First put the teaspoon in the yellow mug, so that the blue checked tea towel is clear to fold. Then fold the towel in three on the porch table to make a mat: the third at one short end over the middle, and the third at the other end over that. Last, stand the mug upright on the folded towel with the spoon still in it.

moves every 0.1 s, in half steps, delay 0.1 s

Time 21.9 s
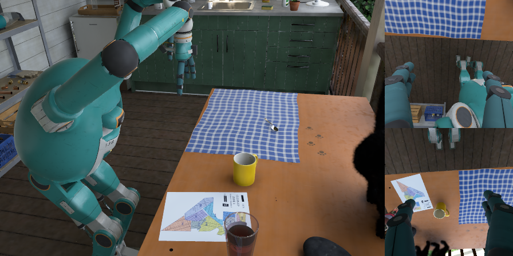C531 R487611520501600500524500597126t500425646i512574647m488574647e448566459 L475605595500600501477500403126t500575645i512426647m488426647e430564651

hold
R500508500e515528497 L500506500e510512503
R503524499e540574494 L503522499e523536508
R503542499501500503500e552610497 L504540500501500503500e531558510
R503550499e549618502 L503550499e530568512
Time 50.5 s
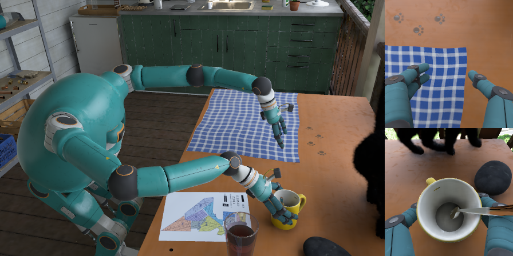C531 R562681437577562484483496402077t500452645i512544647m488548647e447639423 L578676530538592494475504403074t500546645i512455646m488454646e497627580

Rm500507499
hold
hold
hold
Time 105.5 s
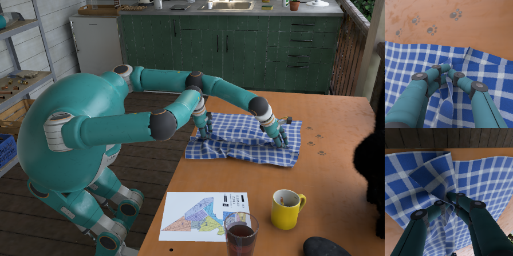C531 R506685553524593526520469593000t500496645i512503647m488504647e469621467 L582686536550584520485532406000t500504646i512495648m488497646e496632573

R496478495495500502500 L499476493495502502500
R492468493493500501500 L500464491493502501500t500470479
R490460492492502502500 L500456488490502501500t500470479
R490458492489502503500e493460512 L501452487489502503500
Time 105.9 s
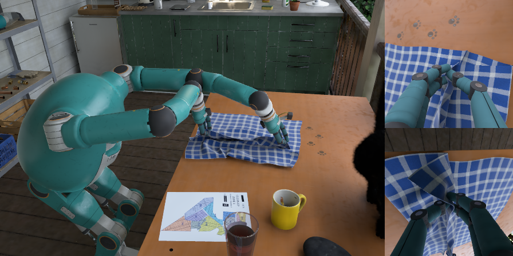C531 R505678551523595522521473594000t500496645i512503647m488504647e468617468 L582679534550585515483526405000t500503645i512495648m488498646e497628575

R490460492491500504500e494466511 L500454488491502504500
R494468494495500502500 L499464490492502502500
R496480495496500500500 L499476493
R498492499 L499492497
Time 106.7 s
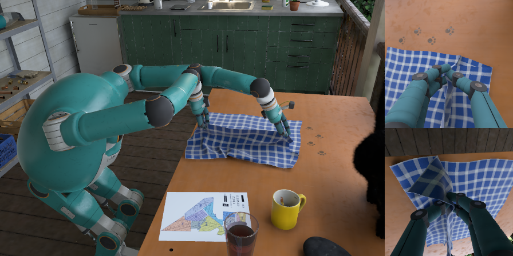C531 R504671550522596516521479595000t500496645i512503647m488504647e467611470 L582671532548587509481520404000t500503645i512495648m488498646e496624574

hold
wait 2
R498488495499500502500 L501488494498502499500
R498474487 L501474485496502495500
R497456476497500501500 L501454473494502490500
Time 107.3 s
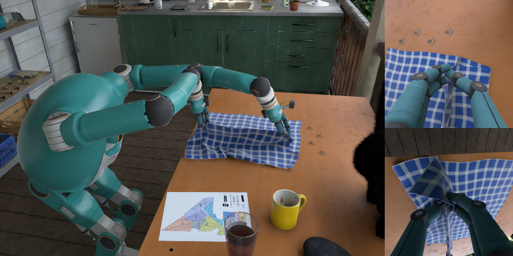C531 R504668549521596516521479595000t500496645i512503647m488504647e466610469 L582668530550586507481519404000t500503645i512495648m488498646e496623574

R497444469 L501438464491502488500
R497432464497500501500 L502428460489504487500
R497426464495500502500e482458483 L503424458488504484500
R498422467495502502500e480456487 L503422461486504483500
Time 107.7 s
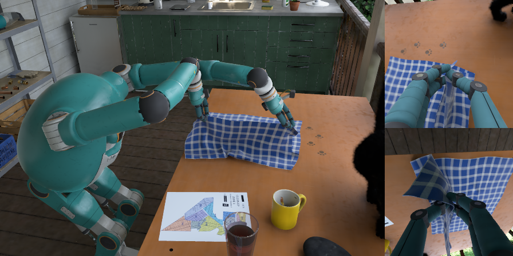C531 R503654541521597514522482596000t500497645i512503647m488504647e463603464 L582653521559581500480514403000t500503645i512495648m488498646e495617573

R497418469e481458489 L501420464485504485500
R497418469496500503500e480460491 L501416469485506485500
R497416469495500502500 L503418470485506485500
R496416470495500502500 L503418470484504487500
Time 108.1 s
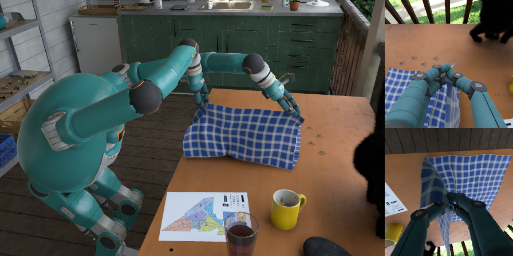C531 R502636534520597510523485596000t500497645i512503647m488504647e459594462 L583635514567574489478505403000t500503645i512495648m488498646e493610572

R496422470495500502500 L501422469484504487500
R493442467495502502500 L499444468486504488500
R491468466495504502500 L499470465487506491500
R490510460495508502500 L496510457489506496500
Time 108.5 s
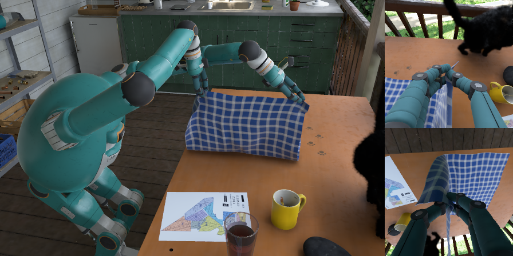C531 R502624526520598507524488596000t500497645i512503647m488504647e456589461 L582623506572566479474497403000t500503645i512495648m488498646e491606571

R488544455496512503500e492510457 L494546453490504501500
R488566452496514503500e493518450 L494570453493502505500
R487576457496514503500e497526455 L495576456493502508500
R491578467496514503500e501530464 L496578466495504509500
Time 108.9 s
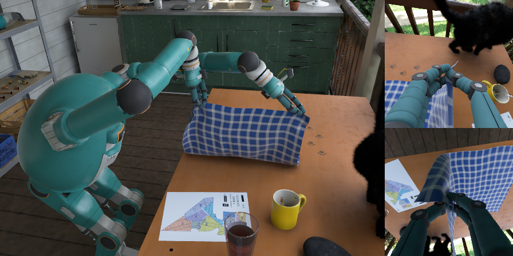C531 R499635516519598502533491594000t500497645i512503647m488504647e454592451 L580634496569567473472490405000t500503645i512495648m488498646e492612567

R492578482496516503500e507530479 L497580480497502510500
R498574508496518503500e517524507 L505574507500502512500
R506570535496518503500e525520534 L512568532504502514500
R510564556499518502500 L519562556506500515500
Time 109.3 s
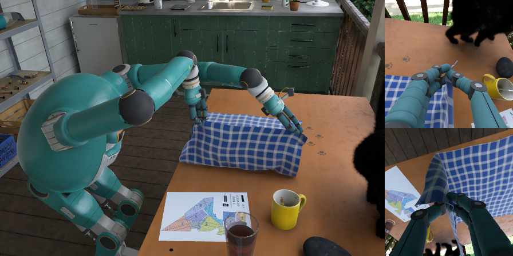C531 R499651517518598497545494589000t500497645i512503647m488504647e457598451 L580649496563573472471488405000t500503645i512495648m488498646e493619567

R513560569500520500500 L522562569506498515500
R514558574502520501500 L522558572507498513500
R513558576502518501500 L521556573508500511500
R514558574503516499500 L523556574506500510500
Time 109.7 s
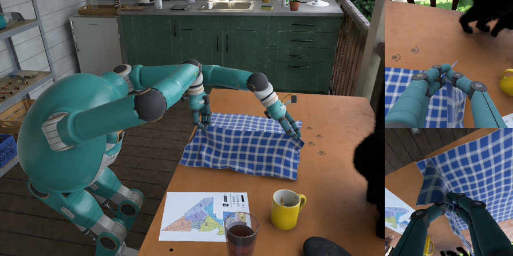C531 R503663531517599495557494582000t500497645i512504647m488503647e464603466 L584662511555580475473490404000t500503645i512495648m488498646e496624575

R513556576504514497500e518528571 L523556574502500508500
R511558575503514499500e512526573 L521558573502500508500
R511558575503514499500 L520558575
R511560572504512500500 L521558573503500504500
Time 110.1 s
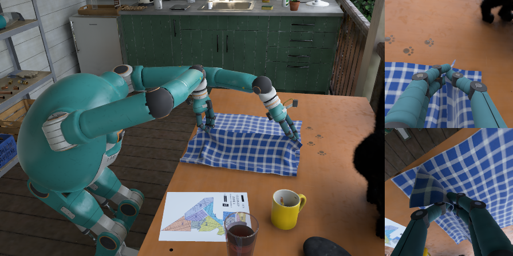C531 R507674546517598495565492575000t500497645i512504647m488504647e467610482 L588673526551583477473490404000t500503645i512495648m488499646e498630584

R509562571503510499500 L521560571
R509560567503508499500 L521556566501500503500
R507554561503506499500 L518554562
R504542548503506499500 L515542547m500523487
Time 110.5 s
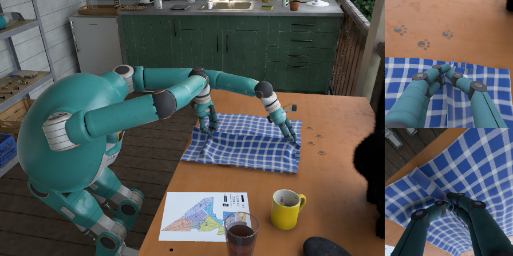C531 R511686560517598496570491571000t500497645i512504647m488504647e467619496 L591685540549584477473490404000t500503645i512495648m488499646e499636592

R498530533 L510528531
R495518518 L506514517500498500500
hold
hold
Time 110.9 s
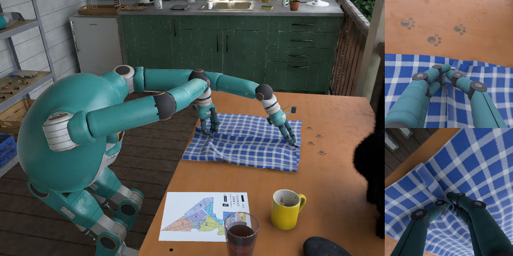C531 R511689563517598496571490570000t500497645i512504647m488504647e467622501 L592689544549584477473490404000t500503645i512496648m488499646e498638594

hold
hold
hold
hold
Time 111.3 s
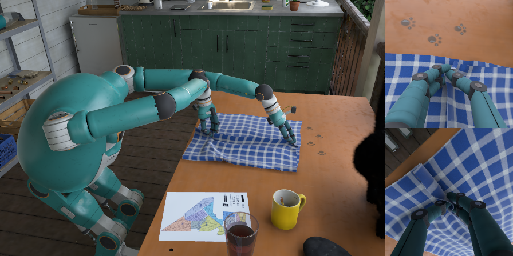C531 R511689563517598496571490570000t500497645i512504647m488504647e467622501 L592689544549584478473490404000t500503645i512496648m488499646e498638594

hold
hold
R494504506502500501500t500527481i500476486m500476486 L504502502503500499500t500472482i500526485m500521488
R496502507t500517489i500485492m500485492 L504502505504500500500t500482489i500517490m500513493
R498500508504498500500t500499498i500501498m500501498 L504500505507498499500t500501498i500500497m500497499
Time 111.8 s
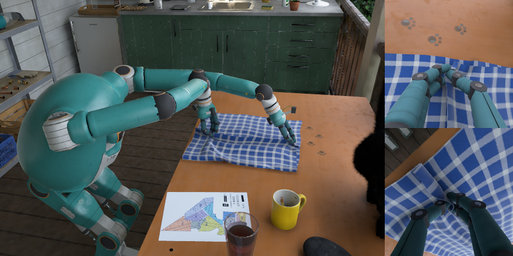C531 R512689564518598497571490570000t500497645i512504647m488504647e467622501 L592689545549584478473491404000t500503645i512495648m488499646e498637594

R499500511507496499500t500495500i500503500m500503500 L503500506508496498500t500505501i500498499m500495501
R500500512508496498500t500487501i500512500m500511500 L504500509508496498500t500514501i500490499m500486501
R503500511508498498500t500491501i500507500m500504499 L503502511510498499500t500509501i500495499m500492500
R505500507507498499500t500487500i500512500m500511499 L501502510510498499500t500515500i500489499m500487500
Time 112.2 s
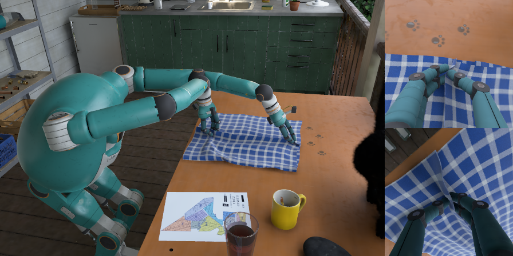C531 R512689566519598502569486571005t500489646i512510646m488511647e467622499 L593688546551585484475497403004t500511645i512490647m488490647e498636592

R505498507507498499500t500496500i500504500m500504500 L501502510511496497500t500504500i500496500m500496500
R500498509508496498500t500494500i500507500m500507500e502492492 L503500511509496496500t500506500i500493500m500493500
R493498512509496496500e501490485 L503500511508498498500t500503500i500495500
R492496514509496496500t500495500i500506500m500506500 L504500514508498498500t500505500i500494500m500494500
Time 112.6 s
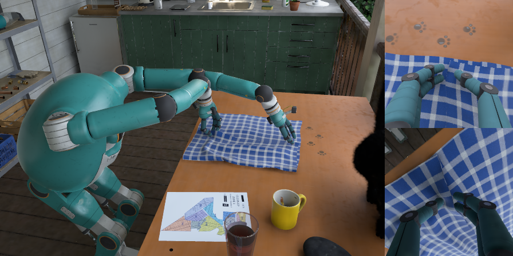C531 R513689567519598507567482572018t500481646i512517646m488517646e467622498 L594688548553585491477504403018t500519645i512484646m488483646e498636592

R490496515511496497500 L506500515509498496500
R489498517511496497500t500495500i500505500m500505500 L508498518509498496500t500505500i500495500m500495500
R487498516511498497500i500504500m500504500 L506498517509496496500t500504500i500496500m500496500
R486498517510498499500t500495500i500505500m500504500 L506498517509496496500t500504500i500495500m500496500
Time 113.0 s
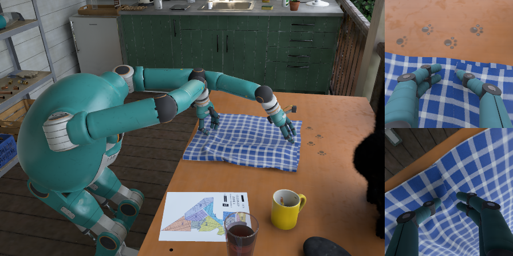C531 R510688571522596516564473572031t500475646i512523646m488523646e468621494 L595688552555583498479511403031t500525645i512477646m488476646e499635591

R487496520510498499500m500504500 L508498518506498497500t500504500i500496500m500496500
R487496523510498499500t500496500i500504500m500504500 L509500521504500497500t500504500i500496500m500496500
R487496523508498498500t500496500i500504500m500504500 L508498523504500497500t500504500i500496500m500496500
R492486514507500499500m500503500 L504486525502500501500m500497500
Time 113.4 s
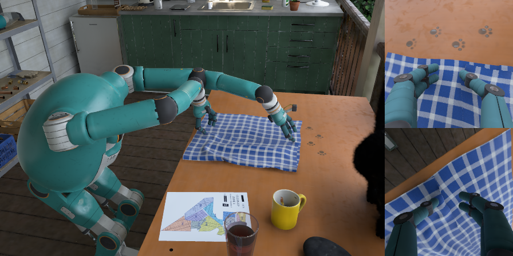C531 R507687576523594523563467570040t500471646i512528646m488528646e468622493 L597688557557582502481516403040t500529646i512472646m488472647e499635592

R498472504507504499500t500497500i500504500m500504500 L500470525498500504500t500503500i500496500m500496500
R508456490504506500500 L496454528493502508500
R511446483502508501500t500497500m500503500 L493446530491502509500t500503500
R512452482501506503500t500498500 L490454526492502510500t500502500
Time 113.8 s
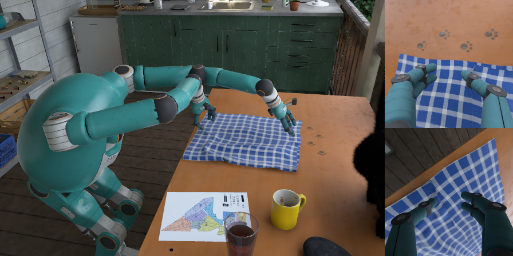C531 R508680576524593526565464567047t500468646i512532646m488532646e468618491 L596680562554584500480513403047t500533646i512468646m488468647e498631598

R509468487501504503500i500501500e497476494 L493468517493502508500
R506484494e496482498 L498482508
R501494498e498496495
hold
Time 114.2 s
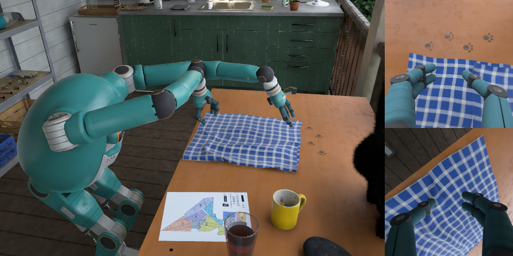C531 R509673574524594526567465565049t500466646i512533646m488533646e468615489 L595674566551586496478508403049t500534645i512468646m488468647e498628600

hold
hold
hold
R510500485501508503500t500499500i500501500 L500500500
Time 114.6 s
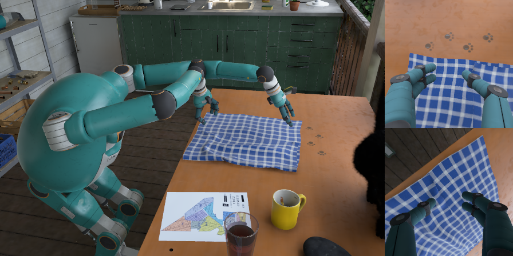C531 R509674574524594526567465565050t500466646i512533646m488533646e468615489 L595674566551586496478508403049t500534645i512468646m488468647e498628600

R522504469502520508500t500498500i500502500m500502500
R536508447506532515500
R548510428506542519500t500497500i500504500m500504500
R557514413505552523500i500503500m500503500
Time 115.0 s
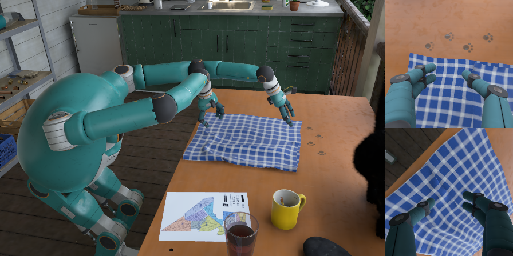C531 R516675563520595524583470547053t500464646i512535646m488535646e469618483 L595674566551586496478508403049t500534645i512468646m488468647e498628600

R562518408505556523500t500496500i500504500m500504500
R563520407504556523500m500502500e503516474
R563522407504556523500m500502500e503512486
R560524412502554522500
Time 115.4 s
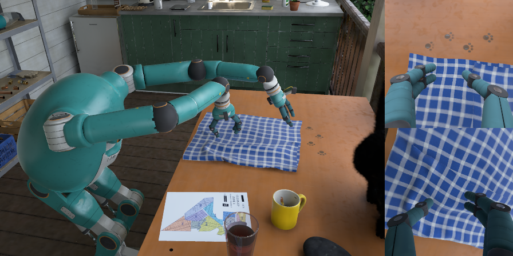C531 R529680542512597521599486507060t500461646i512538646m488538646e469621478 L595675566551586496478508403049t500534645i512468646m488468647e498628600

R553526420499548518500i500501500
R539532442499538513500
R526534462500526509500
R515534481
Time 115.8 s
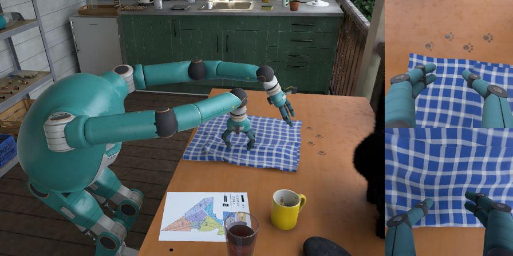C531 R538686528507598518597497478061t500460646i512539646m488538646e470627480 L595674566551586496478508403049t500534645i512468646m488468647e498628600

R506532494
R502524501
R500516500
R500508500500502500500
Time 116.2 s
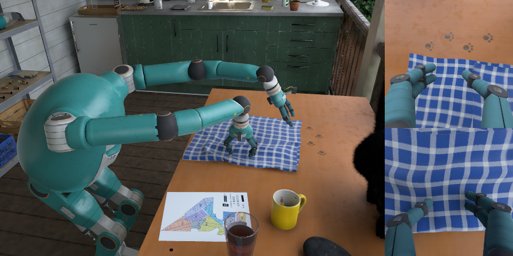C531 R539691527507598518597497477061t500460646i512539646m488538646e470630480 L595674566551586496478508403049t500534645i512468646m488468647e498628600

Rm500501501
Rm500501501
hold
R498508499m500502501 L499500502
R498508495t500499500 L493500508498502504500
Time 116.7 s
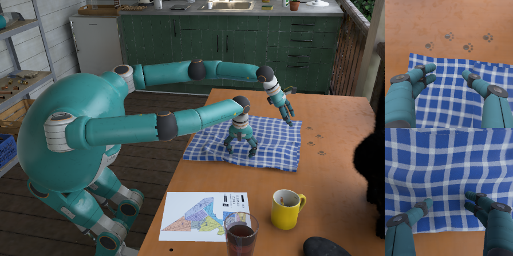C531 R539691527508598518597497476061t500460646i512539646m488538646e470630480 L595674566551586496478508403049t500534645i512468646m488468647e498628600

R495508488 L487498516496502507500
R494508478 L477494529493502512500
R491506466 L466494536490502518500
R489506458 L455492548487504523500
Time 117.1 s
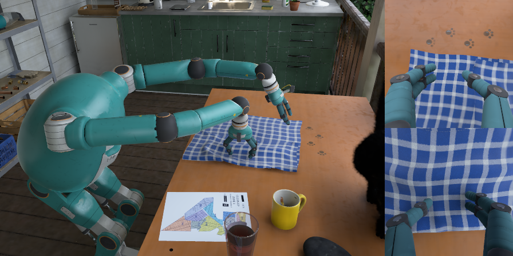C531 R538691524508598518597496476062t500460646i512539646m488539646e470629474 L591674570545589492477503403049t500534645i512468646m488468647e497627607

R488506452m500501501 L447492555485506528500
R487506449e494496449 L444494561484506530500
R487506449e489492449 L443498562484506530500
R487506449 L444500561482506529500
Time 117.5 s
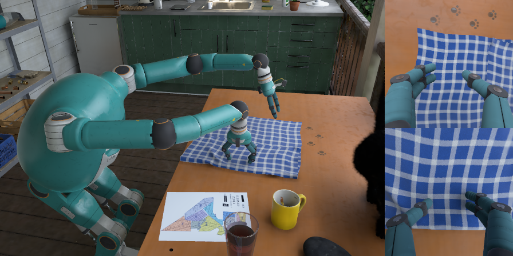C531 R536691516508598518597496476062t500460646i512539646m488540647e469628465 L580673580528594482474489404049t500534645i512468646m488468647e495627617

R487508449m500500501 L443504562482504529500
R487508449 L444508561485504528500
R487508449m500499501 L445510559485506528500
R488508455 L451510551486506526500
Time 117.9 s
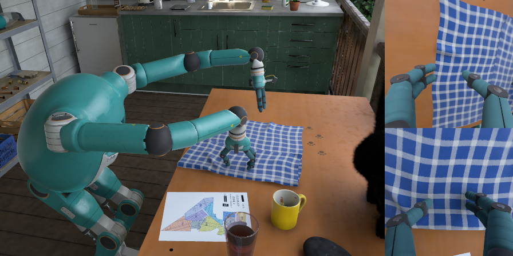C531 R533691505508598518597496476063t500460646i512539646m488540647e466627453 L566673595505594467475470408049t500534645i512468646m488468647e490628629

R489508462m500499500 L461508542488504521500
R491508470 L472508530491502516500
R494506478m500499500 L480506519494502511500
R497496489
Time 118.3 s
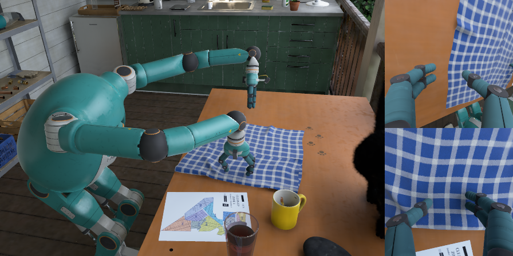C531 R531691498508598518597496476062t500460646i512539646m488539647e464627448 L557675603491591459478458412049t500534645i512468646m488468647e488630631

R497484496t500501500 L499500502
R497468510e501476507 L500500500
R495456527t500499500i500501500m500501500
R487458557503500499500
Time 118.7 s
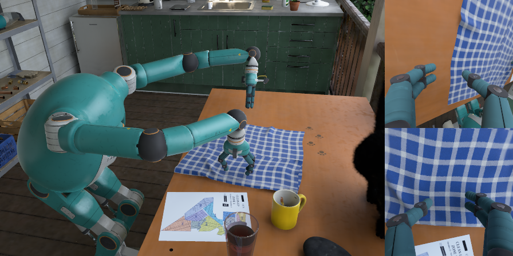C531 R531686498507598518597497476061t500460646i512539646m488539647e464623449 L557675603490591459478458412049t500534645i512468646m488468647e488629632

R483470582504502497500t500498500i500502500m500502500
R481478601504504497500
R478482611t500498500i500503500m500503500e513488555
R475486616505502498500e515484563
